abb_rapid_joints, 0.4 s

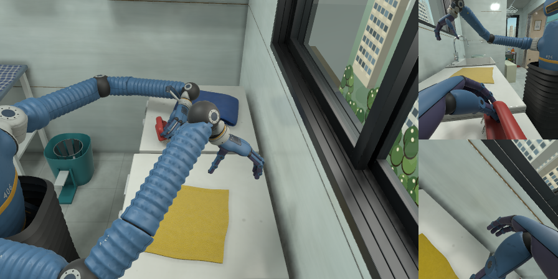R joints 109 25 -71 82 -115 92 -128, 883 -66 278, 0 0 -100, 100 0 0, 116, tips 15 -27 139, 23 111 142, 6 111 142, -11 111 137. L joints 78 64 -62 89 144 -95 -33, 630 392 69, -63 -30 -71, -25 95 -19, 14, tips 14 -27 144, 23 -57 142, 6 -56 141, -11 -61 137. Torso joints 224. Camera 749 -801 996, 6 78 -63, 100 -4 4
T_ROB_R: MoveAbsJ [109.0,25.4,-71.3,81.5,-115.3,92.0,-128.4], vmax, fine, tool0;
T_ROB_R: g_MoveTo 116.2;
T_ROB_R: Set_thumb [15.0,-27.0,138.7];
T_ROB_R: Set_index [23.0,110.7,142.2];
T_ROB_R: Set_middle [6.1,110.9,142.1];
T_ROB_R: Set_ring [-10.6,111.5,137.5];
T_ROB_L: MoveAbsJ [78.4,63.7,-62.1,89.5,143.7,-94.7,-33.2], vmax, fine, tool0;
T_ROB_L: g_MoveTo 14.4;
T_ROB_L: Set_thumb [14.2,-27.2,144.3];
T_ROB_L: Set_index [23.5,-57.5,141.9];
T_ROB_L: Set_middle [6.2,-55.7,140.7];
T_ROB_L: Set_ring [-10.9,-61.5,137.5];
Set_torso [224.4];

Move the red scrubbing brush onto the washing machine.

T_ROB_L: MoveAbsJ [76.3,62.6,-62.7,86.6,150.1,-97.0,-27.3], vmax, fine, tool0;
T_ROB_L: g_MoveTo 0.6;
T_ROB_L: Set_thumb [17.3,-43.2,144.3];
T_ROB_L: Set_index [21.5,-46.2,137.3];
T_ROB_L: Set_middle [6.1,-54.1,140.6];
T_ROB_L: Set_ring [-10.4,-57.7,136.2];
